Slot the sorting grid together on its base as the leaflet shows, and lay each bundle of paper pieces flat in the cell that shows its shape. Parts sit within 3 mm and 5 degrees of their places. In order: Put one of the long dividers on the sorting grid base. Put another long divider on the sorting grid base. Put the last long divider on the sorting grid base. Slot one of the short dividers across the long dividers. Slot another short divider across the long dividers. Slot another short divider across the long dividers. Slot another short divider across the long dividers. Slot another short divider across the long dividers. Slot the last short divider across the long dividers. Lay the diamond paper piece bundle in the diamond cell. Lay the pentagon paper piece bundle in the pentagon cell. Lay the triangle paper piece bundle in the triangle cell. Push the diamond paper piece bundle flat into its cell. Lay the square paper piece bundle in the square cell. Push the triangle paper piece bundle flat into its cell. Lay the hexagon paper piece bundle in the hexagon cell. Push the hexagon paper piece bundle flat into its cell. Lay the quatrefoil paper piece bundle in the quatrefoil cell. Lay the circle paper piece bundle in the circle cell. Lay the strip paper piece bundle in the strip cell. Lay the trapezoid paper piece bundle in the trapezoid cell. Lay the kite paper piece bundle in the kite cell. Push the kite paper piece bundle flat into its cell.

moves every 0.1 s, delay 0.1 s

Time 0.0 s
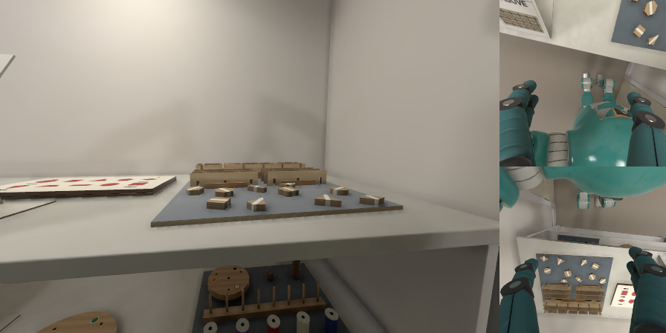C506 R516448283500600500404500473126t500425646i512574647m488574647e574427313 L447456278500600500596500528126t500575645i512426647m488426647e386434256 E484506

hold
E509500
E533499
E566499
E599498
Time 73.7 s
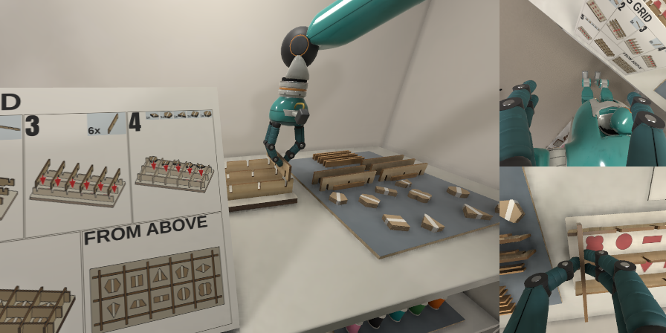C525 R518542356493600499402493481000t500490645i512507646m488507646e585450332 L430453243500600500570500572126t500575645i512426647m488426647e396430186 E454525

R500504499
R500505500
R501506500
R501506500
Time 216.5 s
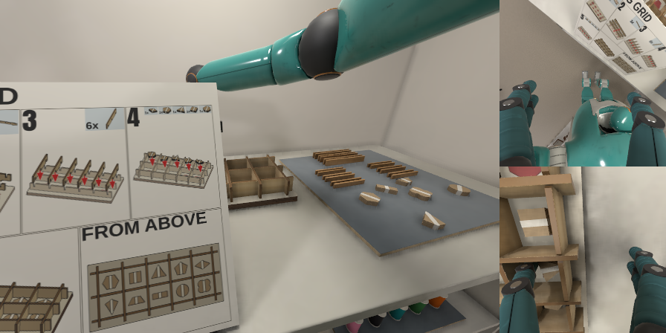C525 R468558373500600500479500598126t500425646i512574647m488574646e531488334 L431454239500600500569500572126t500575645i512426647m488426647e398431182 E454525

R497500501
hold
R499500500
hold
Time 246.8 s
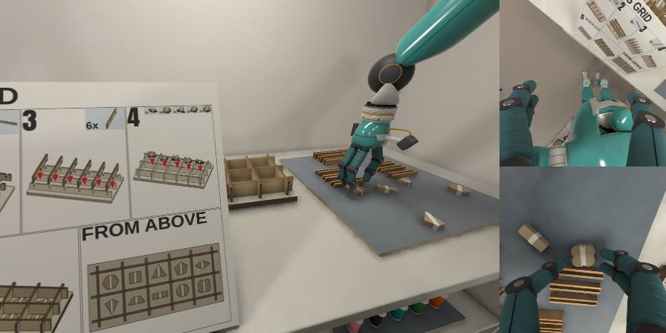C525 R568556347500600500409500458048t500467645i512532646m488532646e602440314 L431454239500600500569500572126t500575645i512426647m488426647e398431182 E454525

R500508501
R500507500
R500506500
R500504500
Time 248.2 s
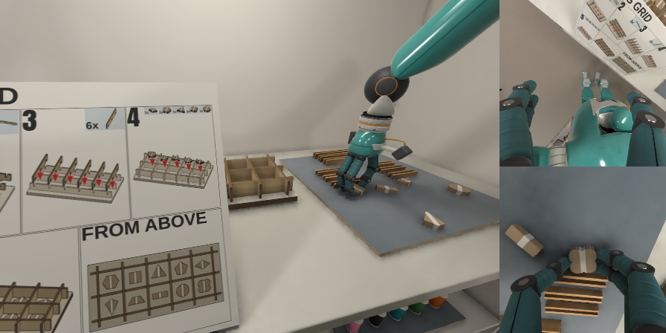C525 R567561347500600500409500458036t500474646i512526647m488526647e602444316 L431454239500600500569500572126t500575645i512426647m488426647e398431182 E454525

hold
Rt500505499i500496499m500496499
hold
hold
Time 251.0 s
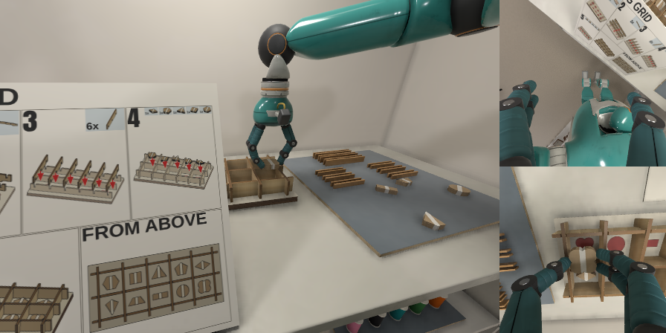C525 R511545351500600500402500479035t500474646i512526646m488526646e584473333 L431454239500600500569500572126t500575645i512426647m488426647e398431182 E454525

hold
R500502500
hold
hold
R500502500
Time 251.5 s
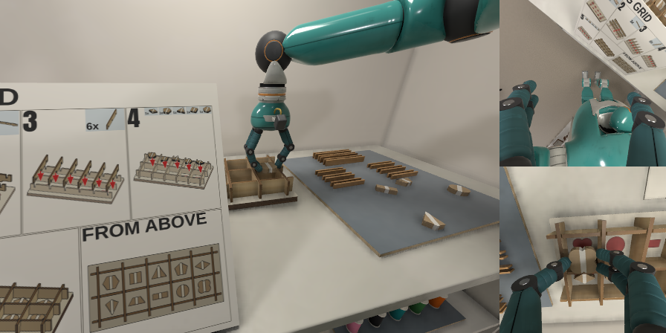C525 R511547351500600500402500480035t500474646i512526646m488526646e582475333 L431454239500600500569500572126t500575645i512426647m488426647e398431182 E454525

R500504500
R501505500
R501504500
hold
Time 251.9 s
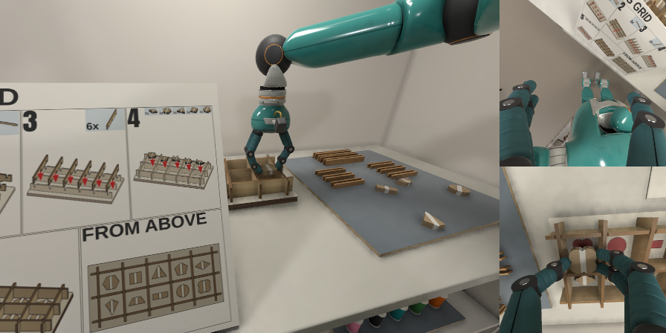C525 R511548351500600500402500480035t500474646i512526646m488526646e582475333 L431454239500600500569500572126t500575645i512426647m488426647e398431182 E454525

R500501500
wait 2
Rt500504499i500497500m500497500
Rt500501500i500499500m500499500
Rt500499500i500501500m500501500
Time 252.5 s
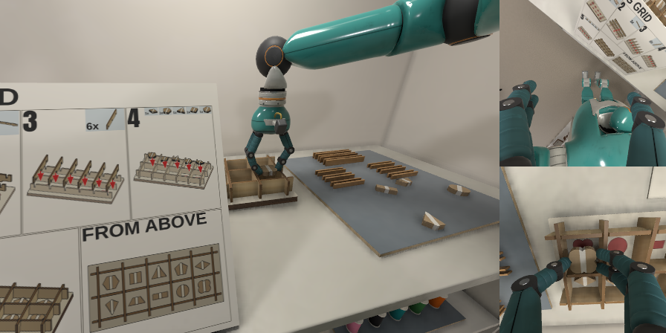C525 R511549351500600500402500480036t500474646i512527647m488526647e582476333 L431454239500600500569500572126t500575645i512426647m488426647e398431182 E454525

Rt500498500i500502500m500502500
Rt500497500i500504500m500504500
Rt500496500
Rt500496500i500502500m500502500
hold
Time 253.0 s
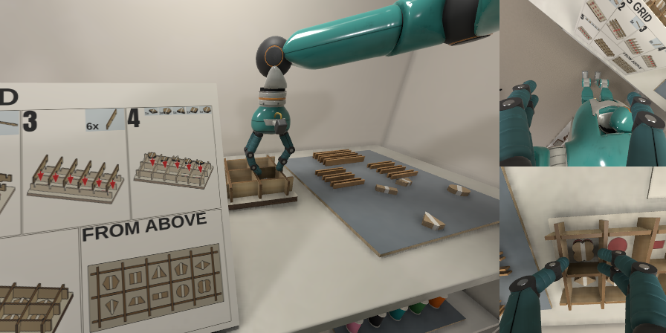C525 R511549351500600500402500480042t500471646i512530647m488530647e582476333 L431454239500600500569500572126t500575645i512426647m488426647e398431182 E454525

hold
hold
R500493500
R501487500
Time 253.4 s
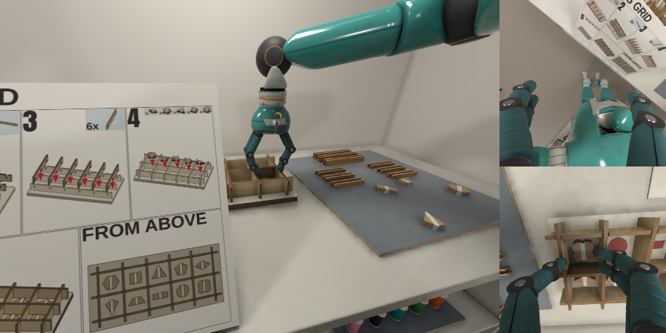C525 R511549351500600500402500480045t500468646i512530647m488530647e582476333 L431454239500600500569500572126t500575645i512426647m488426647e398431182 E454525

R512487500500504500500
R525491499500509500500
R538496498500514500500
R547499498500517500500
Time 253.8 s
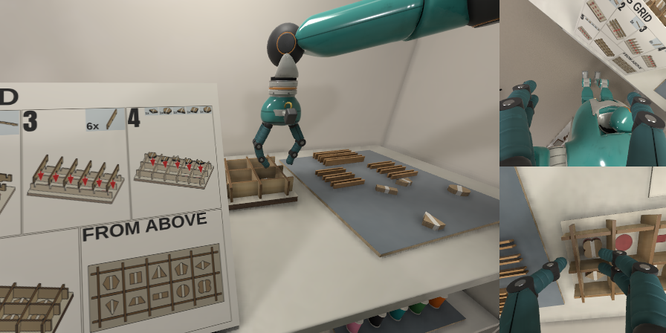C525 R518544350500600500401500489045t500468646i512530647m488530647e587470331 L431454239500600500569500572126t500575645i512426647m488426647e398431182 E454525

R550500498499518500500
R551500498499518500500
R551500499500519500500
R550500498500519500500
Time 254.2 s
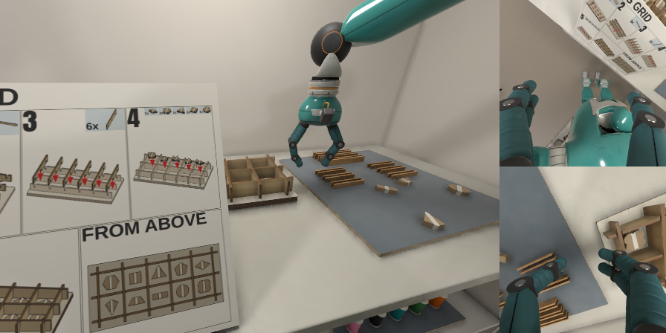C525 R540544350500600500401500516045t500468646i512530647m488530647e599453322 L431454239500600500569500572126t500575645i512426647m488426647e398431182 E454525

R550500497500518500500
R550500497500518500500
R550500498500518500500
R550501499499518500500e503481483
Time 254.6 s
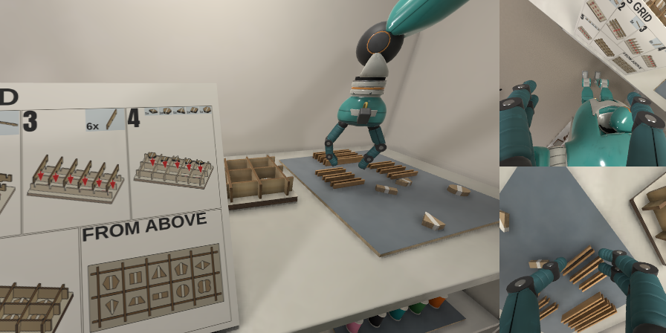C525 R562544349500600500410500543045t500468646i512530647m488530647e601435312 L431454239500600500569500572126t500575645i512426647m488426647e398431182 E454525

R549501500499519500500
R548501500500519500500
R550501499500518499500
R551501497500518499500
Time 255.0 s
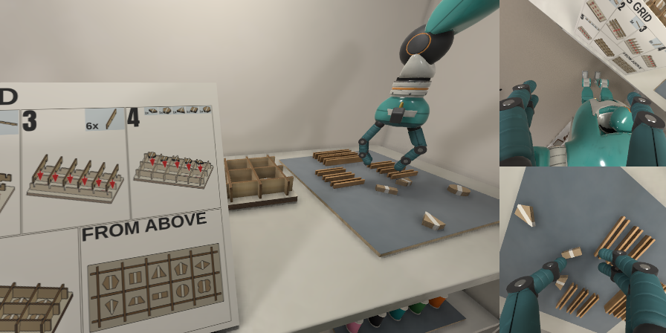C525 R583544349500600500425500566045t500468646i512530647m488530647e602428305 L431454239500600500569500572126t500575645i512426647m488426647e398431182 E454525

R551501498500518500500
R550501499500518500500
R550501499500518500500
R549500498500518499500
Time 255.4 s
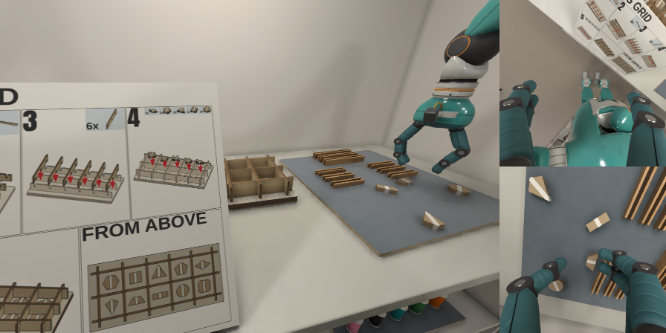C525 R606545348499600500446500584045t500468646i512530647m488530647e605427302 L431454239500600500569500572126t500575645i512426647m488426647e398431182 E454525

R550499497500518499500
R548501497500518500500e511510496
R542507498500516500500e514516497
R534513499500513500500e512519501
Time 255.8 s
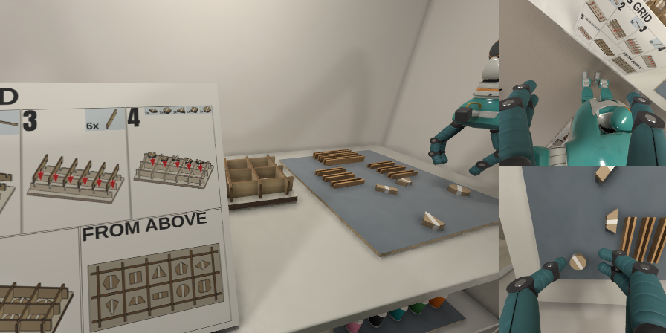C525 R627545347500600500471500596045t500468646i512530647m488530647e609430300 L431454239500600500569500572126t500575645i512426647m488426647e398431182 E454525

R521519499500508499500e508518506
R508523500
R502520500
R501514500
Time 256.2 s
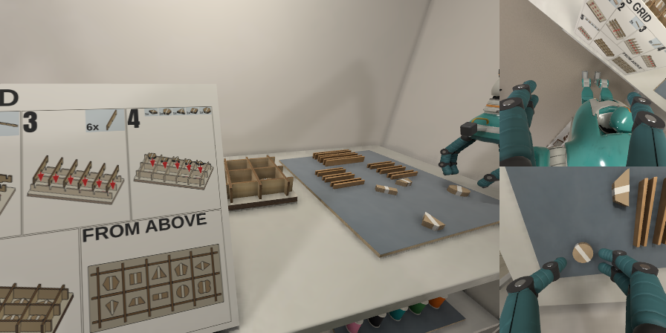C525 R634554347500600500480500598045t500468646i512530647m488530647e612438302 L431454239500600500569500572126t500575645i512426647m488426647e398431182 E454525

R500507500
hold
hold
hold
R501504500
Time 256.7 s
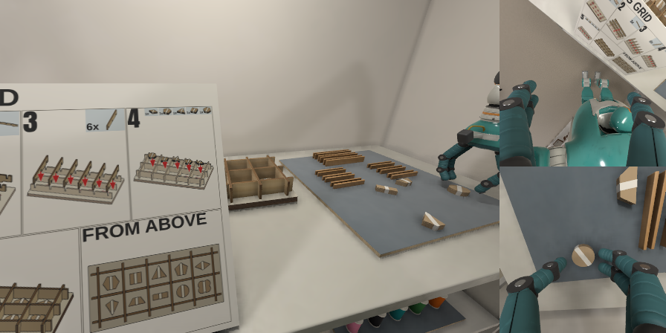C525 R634556347500600500480500598045t500468646i512530647m488530647e612440304 L431454239500600500569500572126t500575645i512426647m488426647e398431182 E454525

R502509500
R501510500
R501508500
R501506500
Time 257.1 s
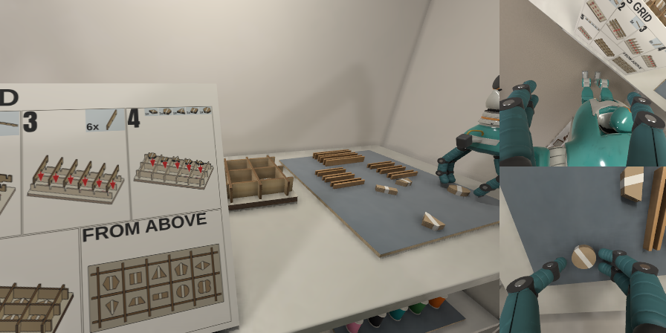C525 R635559347500600500480500598045t500468646i512530647m488530647e611442306 L431454239500600500569500572126t500575645i512426647m488426647e398431182 E454525

R501505500
hold
hold
hold
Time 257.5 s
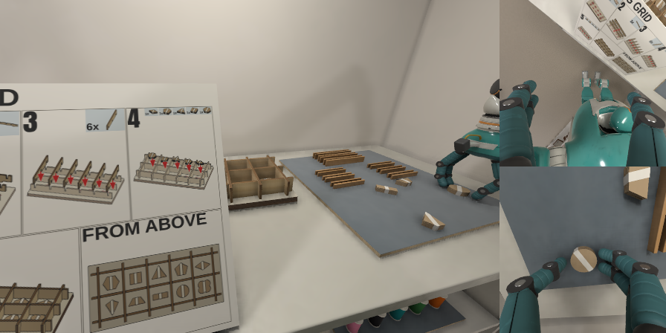C525 R635561347500600500480500598045t500468646i512530647m488530647e611444308 L431454239500600500569500572126t500575645i512426647m488426647e398431182 E454525

R499501499
Rt500505500i500496500m500495500
R499501500t500506500i500495500
Rt500506500i500495500m500495500
Rt500506500i500495500m500495500
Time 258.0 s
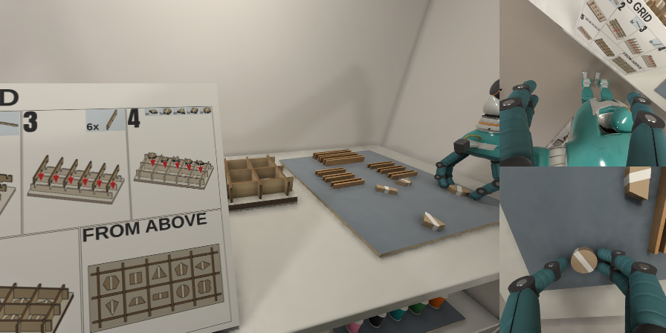C525 R635561347500600500480500598039t500471646i512528647m488527647e611444308 L431454239500600500569500572126t500575645i512426647m488426647e398431182 E454525

Rt500506500i500495500m500495500
Rt500503500i500495500m500495500
Rt500504498i500498499m500498499
Rt500505498i500498499m500497499
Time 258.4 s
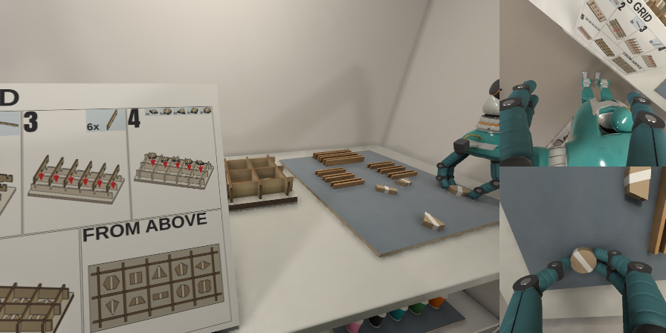C525 R635561347500600500480500598032t500474646i512524647m488524647e611444308 L431454239500600500569500572126t500575645i512426647m488426647e398431182 E454525

Rt500506498m500498499
R500499500
R499494500t500505499
R499487499
R500482500
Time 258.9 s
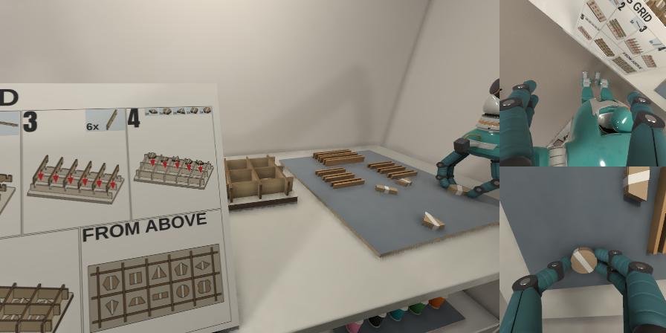C525 R635561346500600500480500598032t500475646i512525647m488524647e611443307 L431454239500600500569500572126t500575645i512426647m488426647e398431182 E454525

R500479500
R498477499
R496476500500499501500
R487478500500497501500
